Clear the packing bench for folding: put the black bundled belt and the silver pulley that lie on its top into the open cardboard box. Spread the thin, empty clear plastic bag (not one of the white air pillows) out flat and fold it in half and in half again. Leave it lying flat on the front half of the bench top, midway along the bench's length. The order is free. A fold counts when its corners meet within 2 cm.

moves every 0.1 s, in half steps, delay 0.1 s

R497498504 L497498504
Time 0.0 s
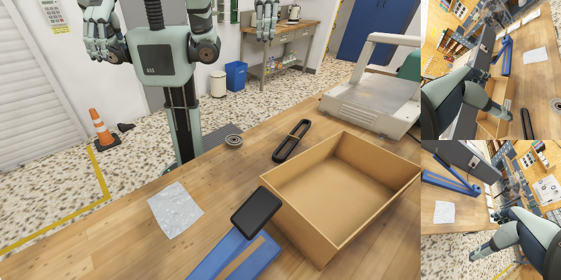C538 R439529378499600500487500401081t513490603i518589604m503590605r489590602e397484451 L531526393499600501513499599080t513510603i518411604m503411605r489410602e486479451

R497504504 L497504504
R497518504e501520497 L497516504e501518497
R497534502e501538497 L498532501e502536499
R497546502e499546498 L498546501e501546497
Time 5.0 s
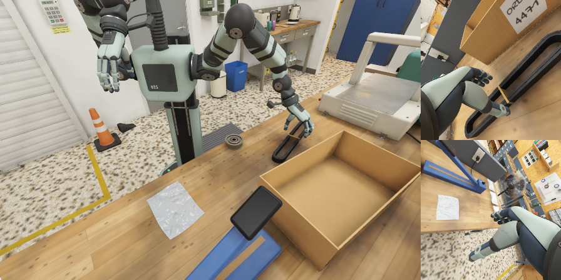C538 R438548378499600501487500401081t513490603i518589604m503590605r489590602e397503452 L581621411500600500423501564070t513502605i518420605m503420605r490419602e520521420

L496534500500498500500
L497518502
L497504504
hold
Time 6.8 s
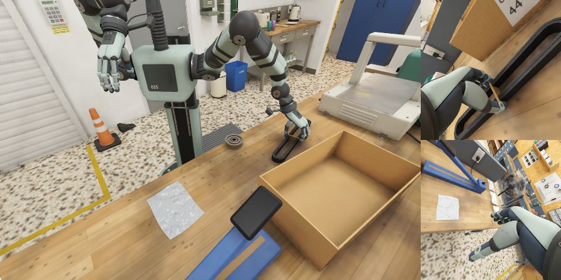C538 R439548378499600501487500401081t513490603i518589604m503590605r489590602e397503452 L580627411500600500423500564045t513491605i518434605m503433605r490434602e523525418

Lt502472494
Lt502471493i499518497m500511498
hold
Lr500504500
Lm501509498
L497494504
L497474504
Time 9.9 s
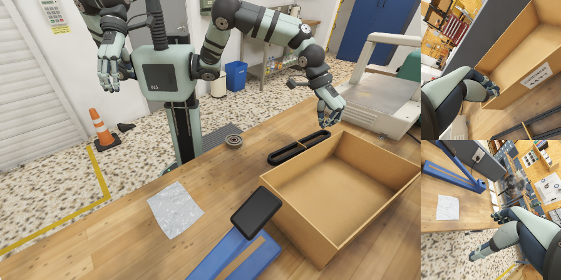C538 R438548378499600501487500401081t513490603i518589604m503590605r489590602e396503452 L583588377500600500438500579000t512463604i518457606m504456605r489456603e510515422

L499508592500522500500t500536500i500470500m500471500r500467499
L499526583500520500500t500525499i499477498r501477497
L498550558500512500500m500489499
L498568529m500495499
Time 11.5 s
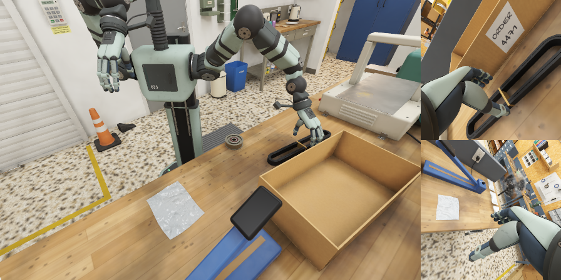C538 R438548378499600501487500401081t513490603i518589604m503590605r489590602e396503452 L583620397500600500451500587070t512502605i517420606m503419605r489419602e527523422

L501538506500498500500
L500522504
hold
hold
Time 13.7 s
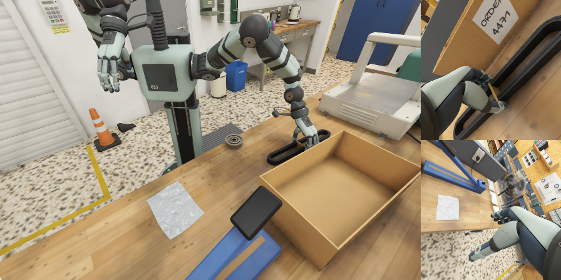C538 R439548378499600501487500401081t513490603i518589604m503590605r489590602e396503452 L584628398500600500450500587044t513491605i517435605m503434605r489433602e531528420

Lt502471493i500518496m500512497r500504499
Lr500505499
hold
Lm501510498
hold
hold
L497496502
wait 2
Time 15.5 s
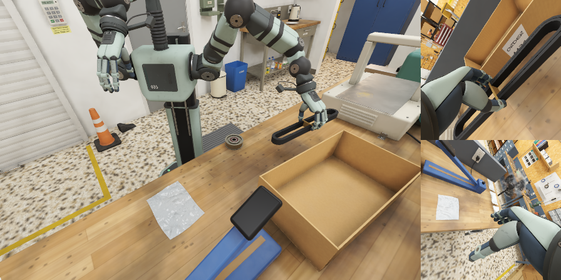C538 R438548378499600501487500401081t513490603i518589604m503590605r489590602e396503452 L583600397500600500450500587040t514489605i518436605m504436605r490435602e519513427

L503450420500498500500
L503480400
L504496392
L505498394
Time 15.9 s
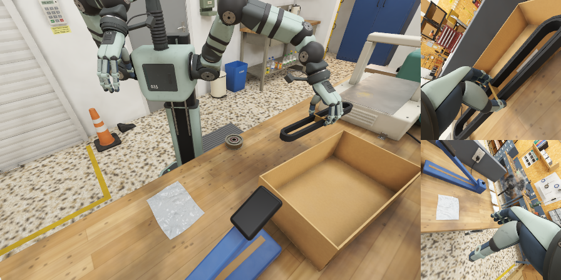C538 R438548378499600501487500401081t513490603i518589604m503590605r489590602e397503452 L584589381500600500449500586040t513489604i518436605m504436605r490435602e515513426

L503496395
L501496396499498498500
L501496396
L502498393
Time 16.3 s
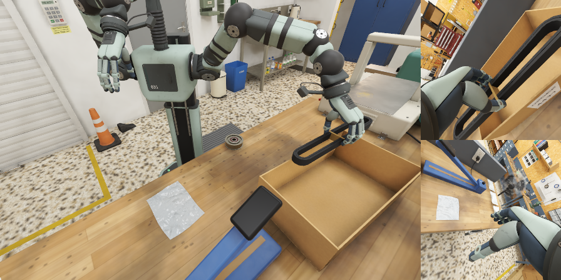C538 R439548378499600500487500401081t513490603i518589604m503590605r489590602e396503452 L585589357500600501448499586040t513489604i518436605m504436605r490435602e520522419

L502510398
L503526411
L503548448
L501570481497500499500
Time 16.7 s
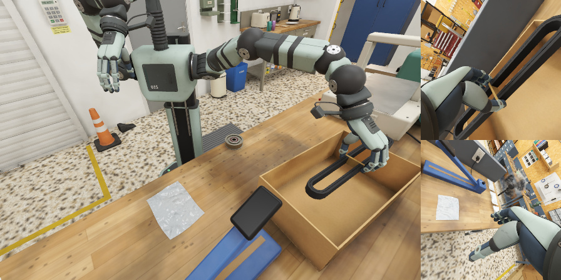C538 R439548378499600501487500401081t513490603i518589604m503590605r489590602e396503452 L586592335500600501448499585040t513489604i518436605m504436605r490435602e531538413

L496582497
L495582503
L495574503
L497566502
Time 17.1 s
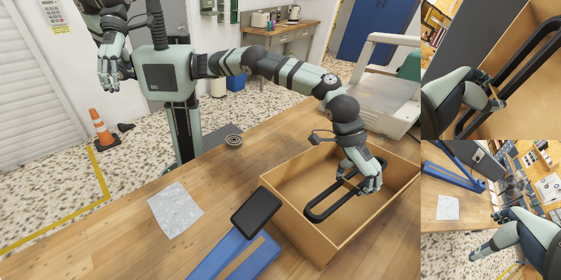C538 R438548378499600500487500401081t513490603i518589604m503590605r489590602e396503452 L587609332500600500448500585040t513489604i518436605m504436605r490435602e532548410

L499552503
L497540504
L496532505
L496528505
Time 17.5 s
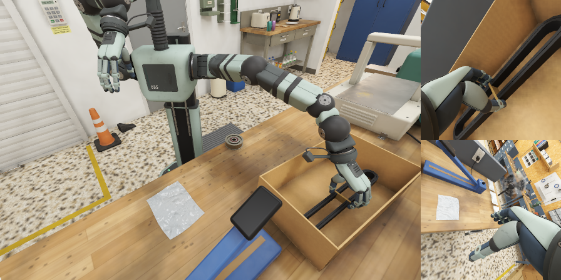C538 R439548378499600501487501401081t513490603i518589604m503590605r489590602e396503452 L587622332500600500448500585040t513489604i518436605m504436605r490435602e532554408

L497516504
hold
hold
hold
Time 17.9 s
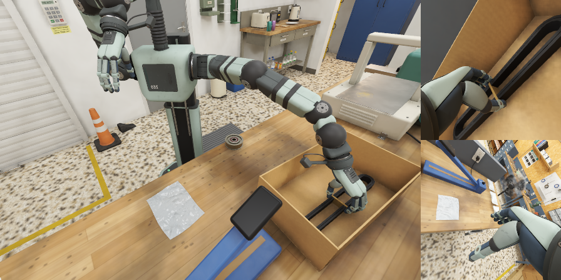C538 R439548378499600501487500401081t513490603i518589604m503590605r489590602e396503452 L587627332500600500448500585040t513489604i518436605m504436605r490435602e532557407

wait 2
L496496505
L494494506
L496494505t499472493i499517496m500511497
hold
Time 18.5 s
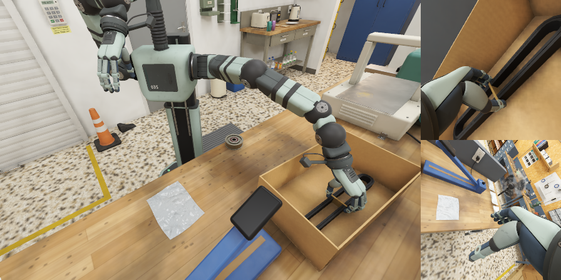C538 R439548378499600501487500401081t513490603i518589604m503590605r489590602e396503452 L587626333500600500448500585040t513489604i518436605m504436605r490435602e532556407

hold
L497498504t500478496i499512498m500508498r500503500
Lt500492499i500504499m500503499r500501500
Lt501500500i501500500m500499500r500499500
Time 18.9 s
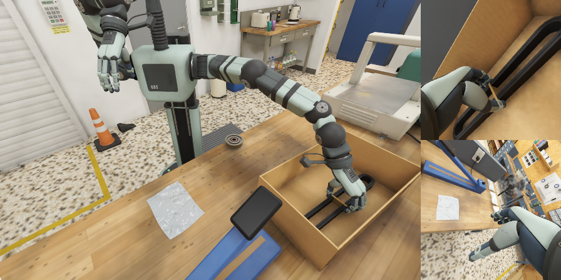C538 R439548378499600501487500401081t513490603i518589604m503590605r489590602e396503452 L587627333500600500448500585041t512489604i517436605m503436605r489435602e532557407

Lt501500500i501499500
Lt500499500i500499500m500499500r500499500
Lt500499500i500499500m500499500r500499500
Lt500501500i500498500m500497500r500497500
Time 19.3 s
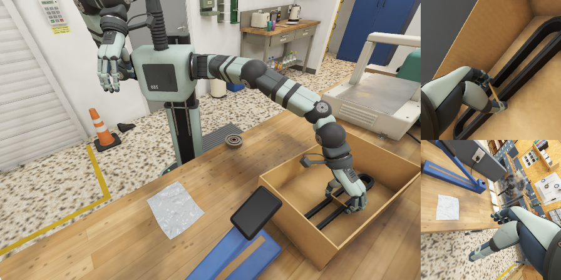C538 R439548378499600501487500401081t513490603i518589604m503590605r489590602e396503452 L587627333500600500448500585046t513492604i518434605m503434605r489434602e532557407

Lt500504500i500494500m500493500r500494500
Lt500505500i500491500m500492500r500492500
Lt500503500i500494500m500495500r500495500
Lt500501500i500498500
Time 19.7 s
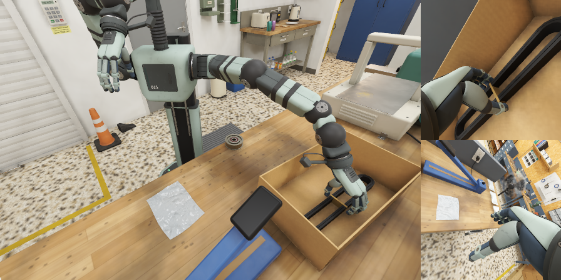C538 R438548378499600501487500401081t513490603i518589604m503590605r489590602e396503452 L587626333500600500448500585057t513496605i518426605m503426606r489427602e532557407

Lt500499500
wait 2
L497472504
L497444504
L497420504
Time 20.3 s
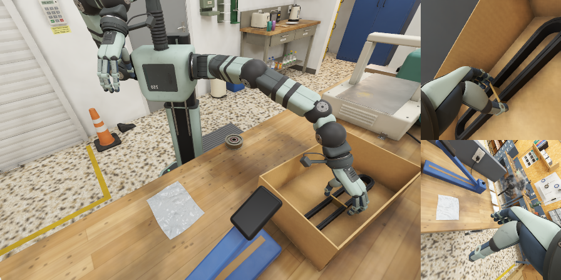C538 R439548378499600501487501401081t513490603i518589604m503590605r489590602e396503452 L587625332500600500448500585057t513496605i518426605m503426606r489426602e532555408

L496406505
L496394505
L495392507t500502500i500498500m500498500r500497500
L487404519500504500500t500505500i500494500m500495500r500494500
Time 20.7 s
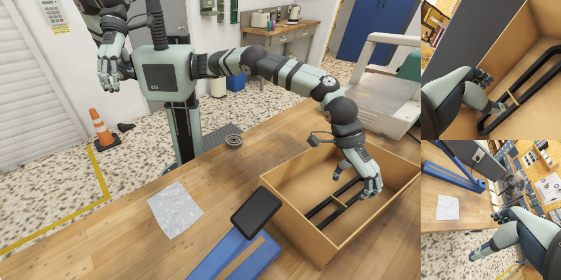C538 R438548378499600501487500401081t513490603i518589604m503590605r489590602e396503452 L587605332500600500448500585057t513496605i518426605m503426606r489426602e531545410

L474420531500512500500t500508500i500491500m500491500r500491500
L457452545502522499500t500510499m500489499r500490500
L444478559500532500500t500510499i500491499m500489500r500492500
L438494569500536500500t500507499i500493499m500493500r500494500
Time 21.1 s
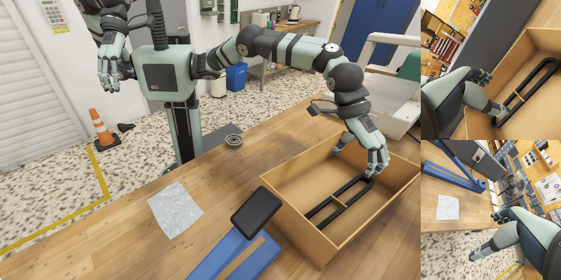C538 R439548378499600501487501401081t513490603i518589604m503590605r489590602e396503452 L582589338501600500456500590073t513503604i518417605m503417605r489417602e527532415

L437498572500536500500r500496500e457454517
L436500570501536502500e463464516
L434500571503538501500
L434500571503538501500
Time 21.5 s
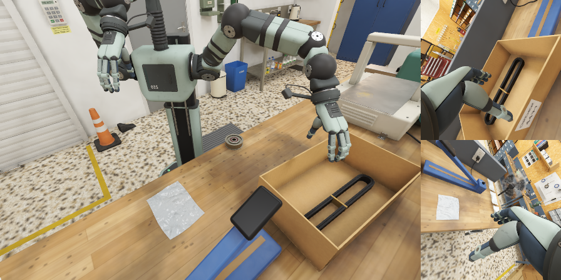C538 R438548378499600501487501401081t513490603i518589604m503590605r489590602e397503452 L568589352500600499481501598080t513510603i518412604m503411606r489410602e517520419

L434498571501538502500
L436500570500538500500
L436502570502536499500
L435508568503536501500
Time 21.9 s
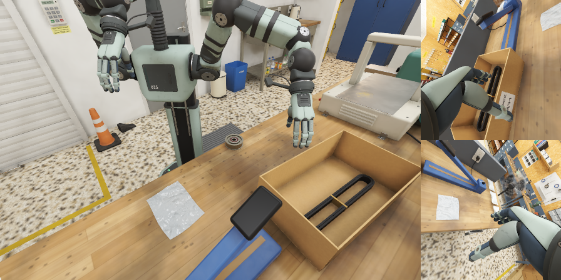C538 R438548378499600501487501401081t513490603i518589604m503590605r489590602e397503452 L555589367501600499509501600080t513510603i518412605m503411606r489410602e510513424

L435516568503538501500
L438532569501538502500e492490511
L436544570501538502500e501490513
L434550571503538501500e500496504
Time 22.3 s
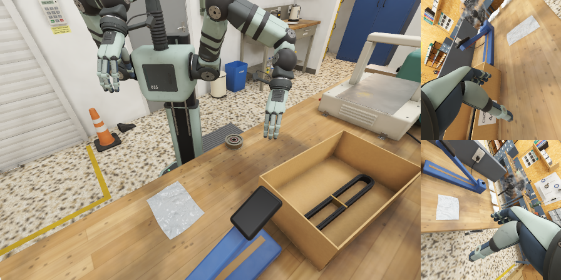C538 R438548378499600501487501401081t513490603i518589604m503590605r489590602e397503452 L541592382500600499536501593080t513510603i518412605m503411606r489410602e506509428

L435552568502536499500
L435554568500536500500e505504497
L439552567500538500500e515502503
L446548560500536500500e515508494
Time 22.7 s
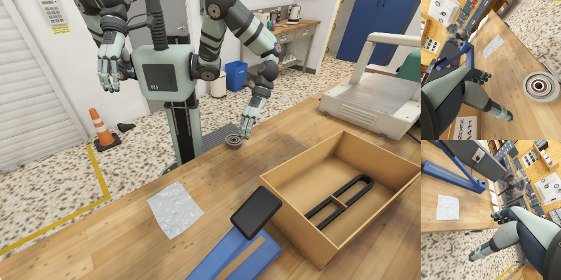C538 R438548378499600501487501401081t513490603i518589604m503590605r489590602e397503452 L527604396500600500560500580080t513510603i518412605m503411606r489410602e506509429

L456546548500530500500e512516480
L470546533502516499500
L483540519502506499500
L491524509
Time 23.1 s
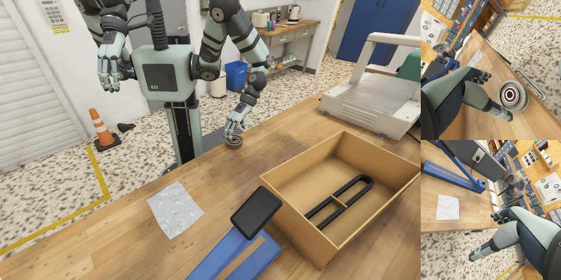C538 R439548378499600501487500401081t513490603i518589604m503590605r489590602e397503452 L518614407500600500575500566080t513510603i518412605m503411606r489410602e509511426

L497506504
hold
hold
hold
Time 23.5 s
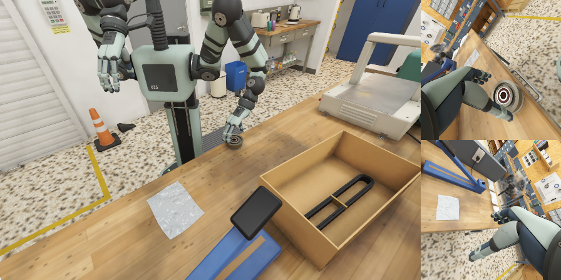C538 R439548378499600501487500401081t513490603i518589604m503590605r489590602e397503452 L517618408500600500576500566080t513510603i518412605m503411606r489410602e511513424

hold
L500500500
L500500500
L500500500
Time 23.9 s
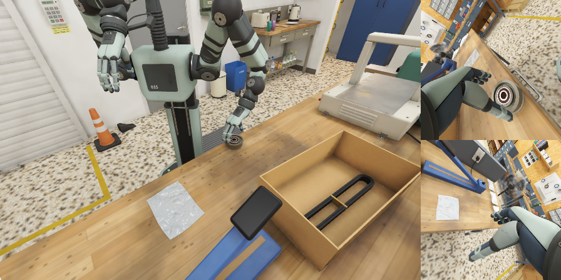C538 R438548378499600501487500401081t513490603i518589604m503590605r489590602e397503452 L517618407500600500576500566080t513510603i518412605m503411606r489410602e511513424

hold
hold
L498512501
L498524501
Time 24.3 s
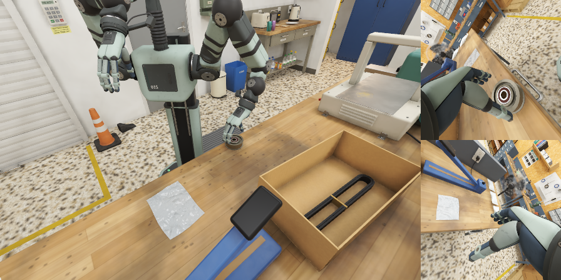C538 R439548378499600501487500401081t513490603i518589604m503590605r489590602e397503452 L517618407500600500576500566080t513510603i518412605m503411606r489410602e511514424

L500532500
L501534502
L501530502
L498524501
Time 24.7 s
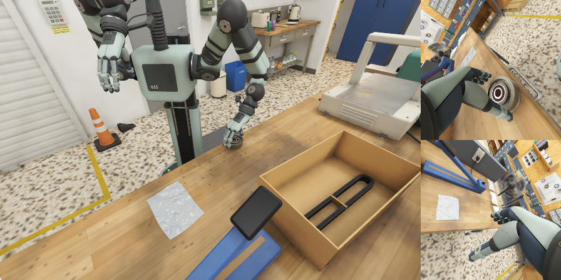C538 R439548378499600501487500401081t513490603i518589604m503590605r489590602e397503452 L518624407500600500576500566080t513510603i518412605m503411606r489410602e515518420

L498512501
hold
hold
Li500502501m500502500r500501500
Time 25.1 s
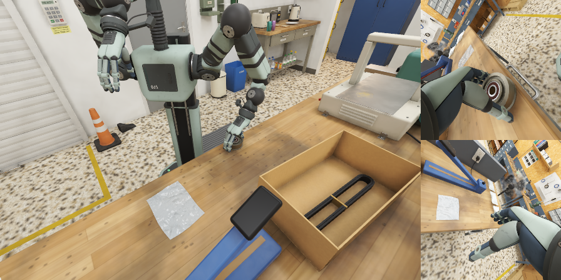C538 R438548378499600501487500401081t513490603i518589604m503590605r489590602e397503452 L518628407501600500575500566080t513512603i518412605m503411606r489410602e517521419

Li500505501m500505500r500505500
hold
Li500505500m500504500r500504500
Li500504500m500504500r500504500
Li500504500m500504500r500505500
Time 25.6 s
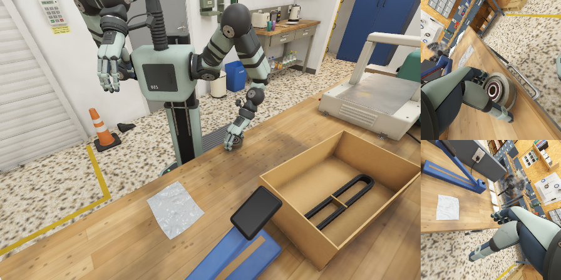C538 R439548378499600501487500401081t513490603i518589604m503590605r489590602e397503452 L518628407501600500575500566080t513512603i518418606m503416605r489415602e517521419

Li500504500m500505500
Li500504500m500505500r500505500
Li500499500m500505500r500505500
Lm500505500r500505500
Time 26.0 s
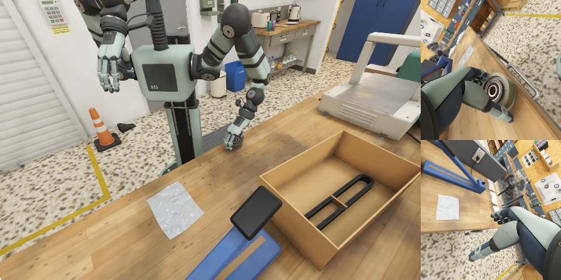C538 R438548378499600501487500401081t513490603i518589604m503590605r489590602e397503452 L518628407500600500575500566078t513512603i518422605m503422605r489421602e517521419

Lm500505500r500505500
Lt500492502i500504500m500501499
Lt500481504i499511500m500504499
Lt500470504i499516500m500508499
Lt500470503i499517500m500510499
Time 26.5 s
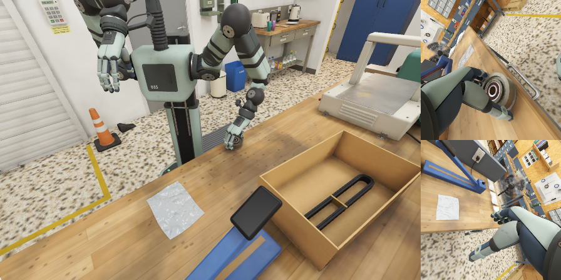C538 R438548378499600501487500401081t513490603i518589604m503590605r489590602e397503452 L518628407501600500575500566073t513508604i518422605m503423605r489427602e517521419

Lt500469502i500520499m501513499r500501500
Lt500471502i500521499m501514499r500503500
hold
Li499521499
L498496501
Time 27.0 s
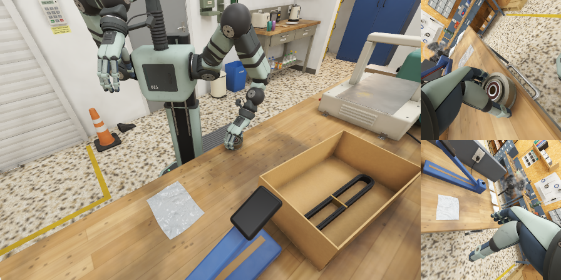C538 R438548378499600501487500401081t513490603i518589604m503590605r489590602e397503452 L518628407501600500575500566070t513505604i518422605m503424605r489429602e517521419

L500476500
L504450495500498500500r500504500
L515430478500488500500
L528422459500476500500
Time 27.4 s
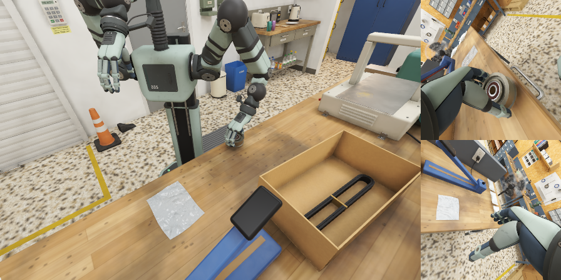C538 R439548378499600501487501401081t513490603i518589604m503590605r489590602e397503452 L519621405500600500574500567070t513505604i518422605m503424605r489430602e514517421

L539422443500468500500
L545428433500466500500
L548432430498464501500e484486512
L548432430498464501500e486490508
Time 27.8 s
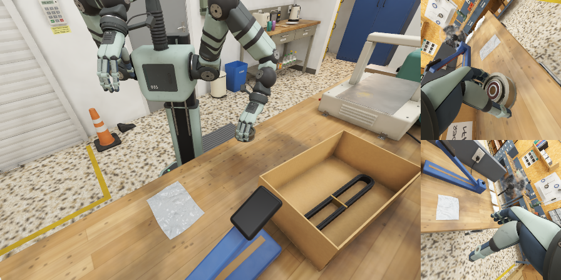C538 R438548378499600501487500401081t513490603i518589604m503590605r489590602e397503452 L528605392500600500557499582070t513505604i518422605m503424605r489430602e508509428

L548432430500464500500
L546436431500464500500
L547450432497464499500
L549464431497462499500
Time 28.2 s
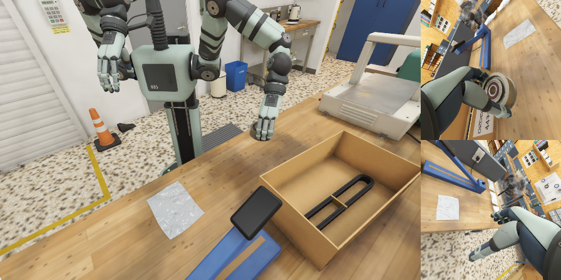C538 R438548378499600501487500401081t513490603i518589604m503590605r489590602e396503452 L539592376500600501533500594070t513505604i518422605m503424605r489430602e506508430

L549480429500462500500
L548492430500464500500
L548496430499464498500
L549496429499462498500
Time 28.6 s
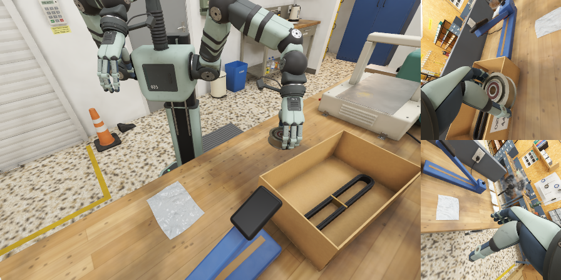C538 R439548378499600501487500401081t513490603i518589604m503590605r489590602e396503452 L550589360500600501506499600070t513505604i518422605m503424605r489431602e508511426

L549496429497462499500
L548498430497464499500t500473502i499522499
L549498429500464500500
L549498429500462500500
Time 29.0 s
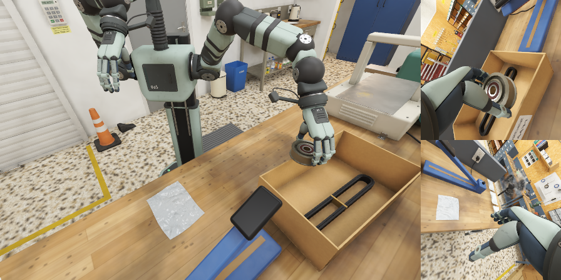C538 R438548378499600500487500401081t513490603i518589604m503590605r489590602e396503452 L561589343500600500478500598070t513506604i518422605m503424605r489431602e513518419

L548498430499462498500
L545504433499464498500
L535524448499472498500
L524548466497482499500
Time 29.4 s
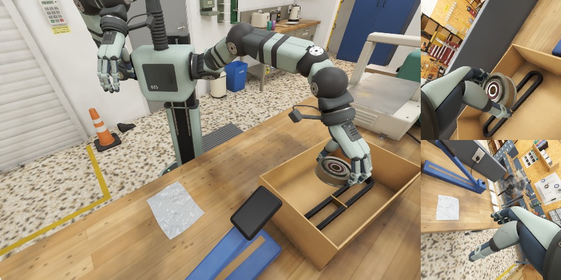C538 R439548378499600501487500401081t513490603i518589604m503590605r489590602e396503452 L571590328500600501453500588070t513506604i518423605m503424605r489431602e521532412

L512568484498492501500
L503578498
L497574504499500498500
L496564505
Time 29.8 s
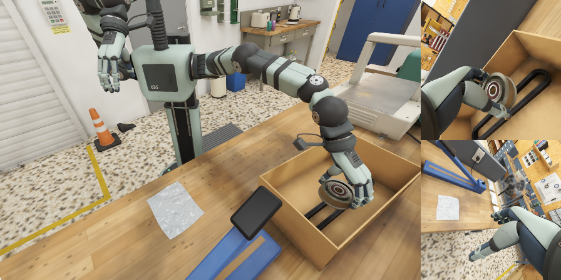C538 R439548378499600501487500401081t513490603i518589604m503590605r489590602e396503452 L574606324500600500448500585069t513506604i518423605m503424605r489431602e525544407

L495550503
L497540504
L497534504
L497528504
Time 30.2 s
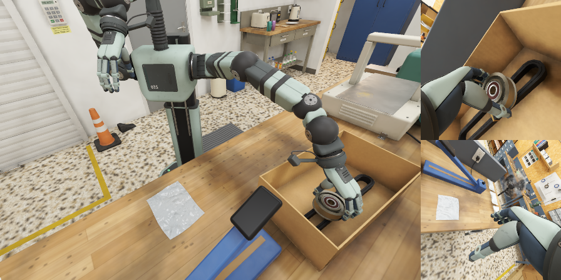C538 R438548378499600501487500401081t513490603i518589604m503590605r489590602e396503452 L574617324500600500448500585069t513506604i518423605m503424605r489431602e524549405

L497514504
L496502505
L496496505
hold
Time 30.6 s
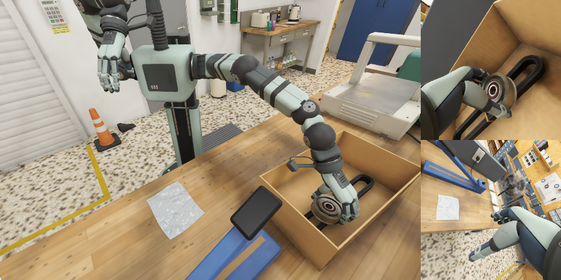C538 R439548378499600501487500401081t513490603i518589604m503590605r489590602e396503452 L574621324500600500448500585069t513506604i518423605m503424605r489431602e524552404

L497496504t500481503i498516500m501510500r501502500
Lt500494501i499506500m500503500r500501500
Lt500499500i500499500m500499500r500499500
Lt500499500
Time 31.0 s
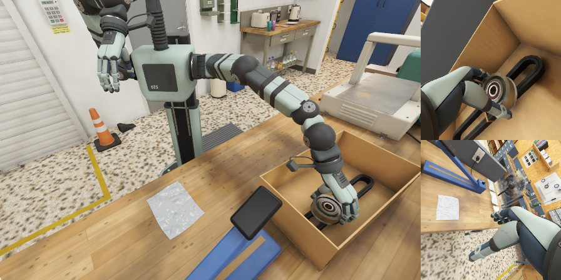C538 R439548378499600501487500401081t513490603i518589604m503590605r489590602e396503452 L574621324500600500448500585072t513508604i518422605m503424606r489431603e524552404

Lt500499500i501499500r500498500
Lt500500501i500499500m500499500
Lt500502500i500497500m500497500r500497500
Lt500503499i500494500m500491499r500492500
